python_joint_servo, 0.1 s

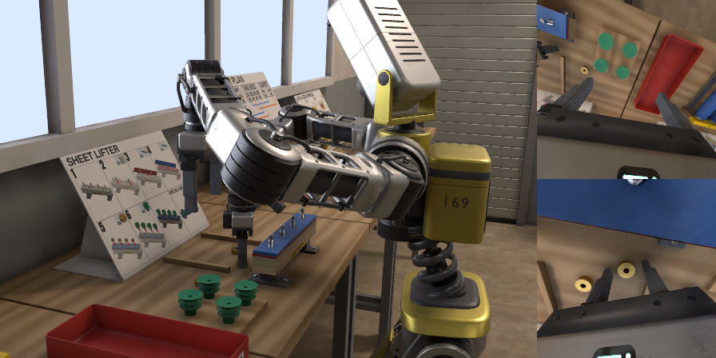R joints 95 21 -107 104 -89 74 -115, 390 -38 20, 0 0 -100, -30 95 0, 52. L joints 115 59 -87 111 112 -108 56, 371 250 247, 0 0 -100, 0 100 0, 110. Torso joints 382. Base. Camera -4 1193 526, 25 -94 -24, -96 -27 2
right.servo_j([1.666, 0.365, -1.867, 1.820, -1.546, 1.294, -2.006])
right.gripper.move(0.052)
left.servo_j([2.013, 1.023, -1.514, 1.940, 1.957, -1.884, 0.986])
left.gripper.move(0.110)
torso.move(0.382)
base.move(0.000, 0.000, 0.000)

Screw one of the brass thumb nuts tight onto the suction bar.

right.servo_j([1.659, 0.366, -1.873, 1.817, -1.553, 1.288, -2.009])
